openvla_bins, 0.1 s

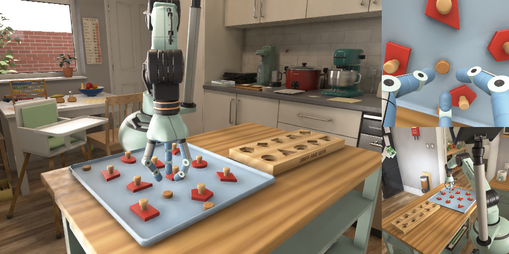R -54 111 652, 0 96 27, 84 -14 52, 33, tips 0 -24 146, 21 12 147, -21 12 146. Base. Camera 1224, 0 -97 -26

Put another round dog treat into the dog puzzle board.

127 132 128 128 128 128 59 128 128 128 128 128 128 128 128 128 128 128 128
